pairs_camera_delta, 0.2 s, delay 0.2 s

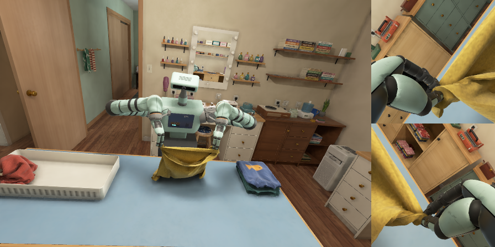R -128 100 812, -11 91 40, 32 41 -85, 0, tips 14 38 102, 18 48 106, 3 41 102. L 147 119 846, -12 91 40, 16 -38 91, 0, tips 15 -41 101, 19 -50 106, 4 -44 104. Base. Camera 1514, 11 -91 -41

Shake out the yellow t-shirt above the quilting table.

R: position x=-5 y=-66 z=+40 rotation rx=+0.3 ry=+1.2 rz=+0.8 thumb thumb_x=+4 thumb_y=+32 thumb_z=-22 index index_x=-2 index_y=-29 index_z=-17 middle middle_x=+2 middle_y=-8 middle_z=-5 | L: position x=+4 y=-64 z=+41 rotation rx=+0.4 ry=-1.1 rz=-0.6 thumb thumb_x=+3 thumb_y=-27 thumb_z=-19 index index_x=-3 index_y=+28 index_z=-15 middle middle_x=+0 middle_y=+10 middle_z=-6 | base forward=+0 left=+0 turn_left=+0.0
